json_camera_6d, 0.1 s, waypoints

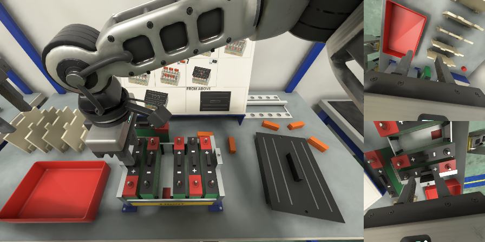R -114 66 325, -1 66 75, 1 75 -66, 40. L -342 -9 295, 0 66 75, -15 -74 66, 50. Base. Head 0 49. Camera 432, 0 -66 -75
{"right": {"position": [-0.114, 0.066, 0.325], "rotation": [1.000, -0.005, 0.011, 0.012, 0.754, -0.657], "gripper": 0.040}, "left": {"position": [-0.342, -0.009, 0.295], "rotation": [-0.989, 0.107, -0.100, -0.146, -0.741, 0.655], "gripper": 0.050}, "base": [0.000, 0.000, 0.000], "head": [0.000, 0.851]}

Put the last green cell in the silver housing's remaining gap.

{"right": {"position": [-0.114, 0.023, 0.330], "rotation": [1.000, -0.006, 0.012, 0.012, 0.753, -0.658], "gripper": 0.040}, "left": {"position": [-0.342, -0.010, 0.296], "rotation": [-0.989, 0.107, -0.100, -0.146, -0.741, 0.655], "gripper": 0.050}, "base": [-0.001, 0.000, 0.000], "head": [-0.005, 0.849]}
